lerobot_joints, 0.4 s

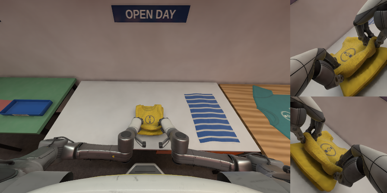R joints 12 44 -75 126 -28 -69 78, 411 -112 888, 23 6 -97, 94 23 24, 3, tips 17 41 133, 25 60 135, 6 62 135, -12 56 132. L joints 23 35 -86 122 -26 -79 84, 415 37 888, 23 -6 -97, -94 24 -23, 4, tips 18 -45 132, 26 -65 136, 7 -65 136, -11 -57 132. Torso joints 867. Base. Head 0 50. Camera 131 -1 1561, 64 0 -77, 0 -100 0
{"right_j1.pos": 11.5, "right_j2.pos": 43.9, "right_j3.pos": -74.7, "right_j4.pos": 126.2, "right_j5.pos": -28.0, "right_j6.pos": -69.0, "right_j7.pos": 78.0, "right_grip.pos": 3, "right_thumb_x.pos": 17.1, "right_thumb_y.pos": 41.2, "right_thumb_z.pos": 133.2, "right_index_x.pos": 25.4, "right_index_y.pos": 59.7, "right_index_z.pos": 135.5, "right_middle_x.pos": 5.7, "right_middle_y.pos": 61.6, "right_middle_z.pos": 134.8, "right_ring_x.pos": -11.5, "right_ring_y.pos": 55.8, "right_ring_z.pos": 131.7, "left_j1.pos": 22.8, "left_j2.pos": 35.0, "left_j3.pos": -85.5, "left_j4.pos": 122.2, "left_j5.pos": -26.0, "left_j6.pos": -79.1, "left_j7.pos": 84.1, "left_grip.pos": 4, "left_thumb_x.pos": 17.8, "left_thumb_y.pos": -44.8, "left_thumb_z.pos": 132.4, "left_index_x.pos": 25.6, "left_index_y.pos": -65.0, "left_index_z.pos": 135.9, "left_middle_x.pos": 6.6, "left_middle_y.pos": -64.5, "left_middle_z.pos": 136.0, "left_ring_x.pos": -11.2, "left_ring_y.pos": -57.3, "left_ring_z.pos": 131.6, "t1.pos": 866.8, "forward.pos": 0.0, "left.pos": 0.0, "turn_left.pos": 0.0, "pan.pos": 0.1, "tilt.pos": 50.1}

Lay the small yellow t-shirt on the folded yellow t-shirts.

{"right_j1.pos": 10.7, "right_j2.pos": 43.8, "right_j3.pos": -75.0, "right_j4.pos": 125.7, "right_j5.pos": -29.1, "right_j6.pos": -68.4, "right_j7.pos": 78.4, "right_grip.pos": 0, "right_thumb_x.pos": 20.1, "right_thumb_y.pos": 66.3, "right_thumb_z.pos": 122.1, "right_index_x.pos": 22.0, "right_index_y.pos": 43.3, "right_index_z.pos": 128.4, "right_middle_x.pos": 6.0, "right_middle_y.pos": 53.7, "right_middle_z.pos": 131.0, "right_ring_x.pos": -11.4, "right_ring_y.pos": 55.1, "right_ring_z.pos": 131.6, "left_j1.pos": 22.0, "left_j2.pos": 34.9, "left_j3.pos": -86.1, "left_j4.pos": 121.6, "left_j5.pos": -27.6, "left_j6.pos": -78.7, "left_j7.pos": 84.6, "left_grip.pos": 0, "left_thumb_x.pos": 19.7, "left_thumb_y.pos": -66.5, "left_thumb_z.pos": 122.5, "left_index_x.pos": 22.6, "left_index_y.pos": -46.9, "left_index_z.pos": 128.8, "left_middle_x.pos": 6.1, "left_middle_y.pos": -54.5, "left_middle_z.pos": 131.5, "left_ring_x.pos": -11.2, "left_ring_y.pos": -57.6, "left_ring_z.pos": 131.4, "t1.pos": 866.4, "forward.pos": 0.0, "left.pos": 0.0, "turn_left.pos": 0.0, "pan.pos": 0.1, "tilt.pos": 50.1}
